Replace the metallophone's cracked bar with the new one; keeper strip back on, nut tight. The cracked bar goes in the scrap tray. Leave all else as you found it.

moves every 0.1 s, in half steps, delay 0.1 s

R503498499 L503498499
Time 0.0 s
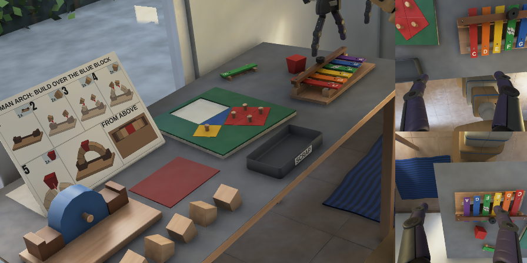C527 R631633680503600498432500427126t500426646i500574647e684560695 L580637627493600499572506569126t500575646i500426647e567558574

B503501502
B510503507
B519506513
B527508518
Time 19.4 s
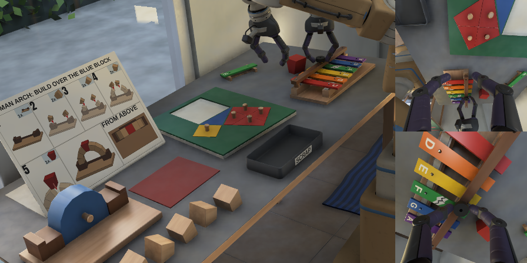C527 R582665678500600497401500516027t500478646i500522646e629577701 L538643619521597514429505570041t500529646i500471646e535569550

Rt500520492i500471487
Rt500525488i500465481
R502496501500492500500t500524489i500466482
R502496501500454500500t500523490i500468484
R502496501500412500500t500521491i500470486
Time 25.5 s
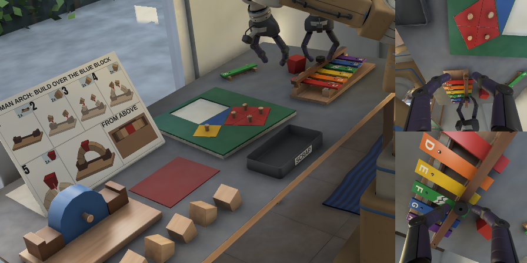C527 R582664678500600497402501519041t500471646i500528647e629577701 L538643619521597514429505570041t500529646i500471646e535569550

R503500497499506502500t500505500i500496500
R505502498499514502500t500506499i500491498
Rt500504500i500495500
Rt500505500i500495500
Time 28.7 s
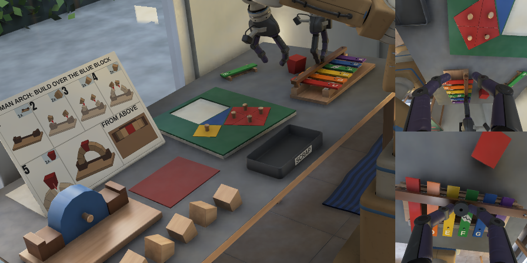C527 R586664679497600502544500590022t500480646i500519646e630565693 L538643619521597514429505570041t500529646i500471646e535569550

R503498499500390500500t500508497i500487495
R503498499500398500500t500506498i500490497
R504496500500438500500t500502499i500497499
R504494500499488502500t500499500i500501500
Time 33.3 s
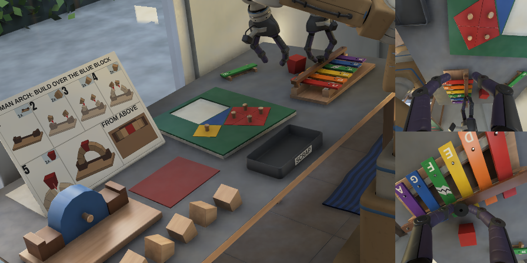C527 R582664677502600496408501462023t500480645i500519646e630577701 L538643619521597514429505570041t500529646i500471646e535569550

R503498499500416500500
R503498499500396500500e499480487
R503498499499392502500
R503496499499394502500
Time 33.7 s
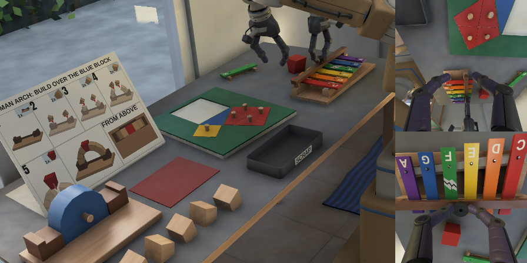C527 R583664676504600499448501414022t500480645i500519645e630573699 L538643619521597514429505570041t500529646i500471646e535569550

R501496498500396500500t500518493i500476490
R502496496500396500500e497480481
R501496498500392500500
R501496498499392502500t500517494i500478491
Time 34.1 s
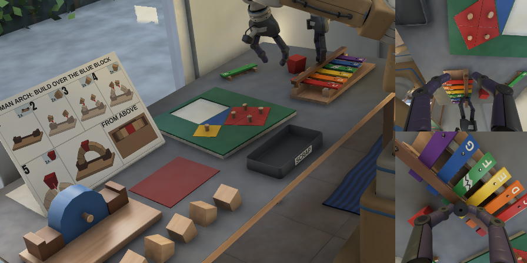C527 R585664675504600501514501401022t500480645i500518646e630570697 L538643619521597514429505570041t500529646i500471646e535569551

R501496498499396502500t500516494i500479491
R501494498500394500500t500515494i500480492e498480479
R503494497500392500500t500514495i500481493e498486484
R503494497500394500500t500513495i500482493
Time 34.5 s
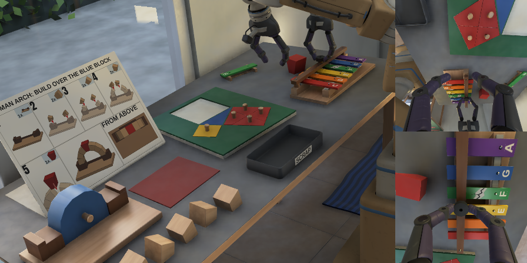C527 R586664676502600504582500443022t500480646i500519646e630565693 L538643619521597514429505570041t500529646i500471646e535569550

R503494497498396499500i500483493e500500500
R503494497498394499500t500512496i500484494e498506504
R503494497499394502500
R503494497499394502500t500511496i500485494e498502499
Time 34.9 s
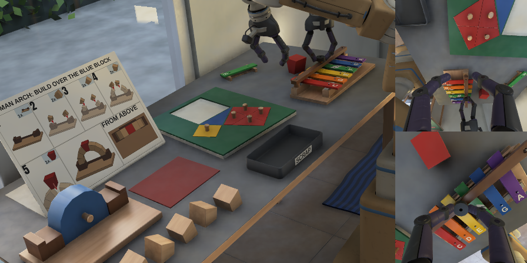C527 R587663678499600504598500519022t500480646i500519646e630564693 L538643619521597514429505570041t500529646i500471646e535569550

R503494497500394500500i500485495e497506501
R503496497500392500500t500510496i500486495e496508500
R503496497500394500500i500487495e498502499
R503496497500394500500t500509497i500487495e499500497
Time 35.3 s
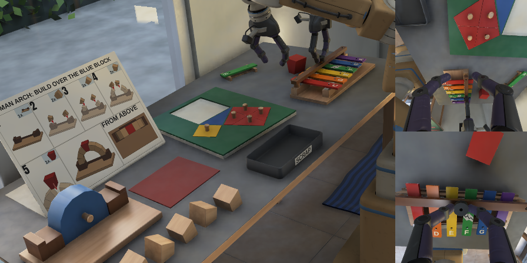C527 R586663679497600502554500584023t500480646i500519646e630564693 L538643619521597514429505570041t500529646i500471646e535569550

R505496498500394500500t500508497e498502499
R504496500498394499500t500509497i500485495
R504496500498402499500t500510497i500483494
R504494500500438500500t500511496i500482493
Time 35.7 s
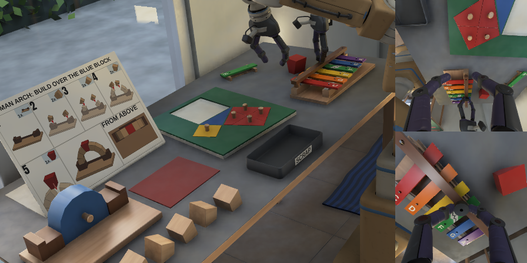C527 R584663680497600498468501595023t500481645i500520646e631562691 L538643619521597514429505570041t500529646i500471646e535569550

R503494499500478500500
R503494499t500510496i500484494
Rt500509497i500485495
hold
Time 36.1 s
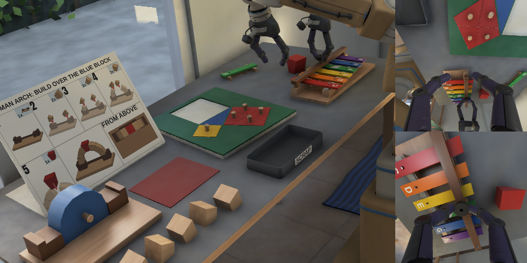C527 R584663679497600498450501587022t500481645i500520646e631562690 L538643619521597514429505570041t500529646i500471646e535569551

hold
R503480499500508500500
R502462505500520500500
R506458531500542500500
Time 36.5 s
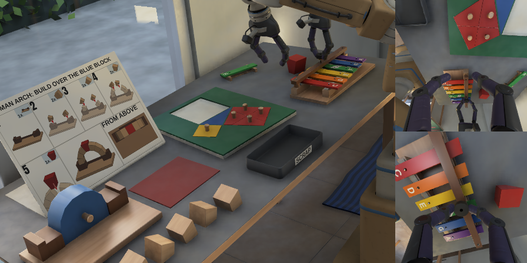C527 R584660679497600498454501589023t500481646i500520646e631561690 L538643619521597514429505570041t500529646i500471646e535569551

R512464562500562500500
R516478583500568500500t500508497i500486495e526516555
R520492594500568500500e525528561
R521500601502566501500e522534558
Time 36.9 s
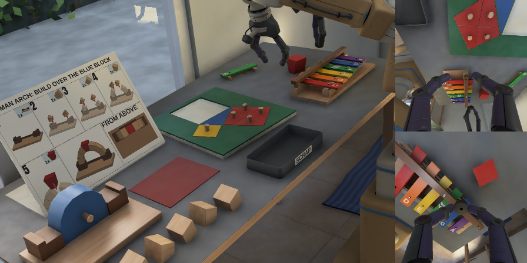C527 R587654694496600499498501600023t500480646i500520646e637560698 L538643619521597514429505570041t500529646i500471646e535569551

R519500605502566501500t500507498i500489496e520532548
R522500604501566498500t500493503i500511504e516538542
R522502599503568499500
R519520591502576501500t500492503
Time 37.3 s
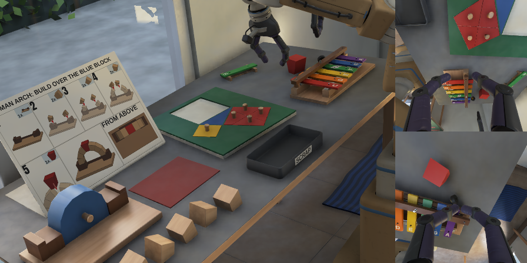C527 R592654716497600501548501588009t500486644i500511644e643567710 L538643619521597514429505570041t500529646i500471646e535569550

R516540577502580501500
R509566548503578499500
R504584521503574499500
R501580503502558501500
